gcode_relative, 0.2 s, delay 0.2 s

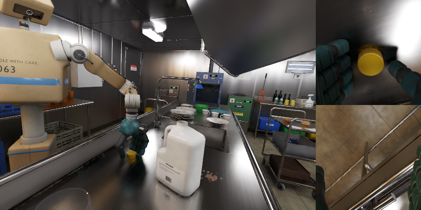R 661 -241 208, 0 0 -100, 0 100 0, 156, tips 0 -96 181, 43 93 184, 14 93 184, -14 93 184, -43 93 184. L 302 492 27, 0 0 -100, 47 -88 0, 67, tips 0 50 180, 43 -43 184, 14 -43 184, -14 -43 184, -43 -43 184. Camera 1032 311 419, -90 40 -18, 39 92 6

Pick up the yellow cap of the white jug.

T1 G91 G1 X0.3 Y0.2 Z-0.1
T2 G91 G1 X5.2 Y1.3 Z0.9 A0.0 B0.0 C0.0 S31.4
T2 M100 (thumb) 0.0 -16.2 -4.3
T2 M100 (index) 0.0 8.3 -1.2
T2 M100 (middle) 0.0 8.0 -1.7
T2 M100 (ring) 0.0 7.4 -1.7
T2 M100 (little) 0.0 7.4 -1.7
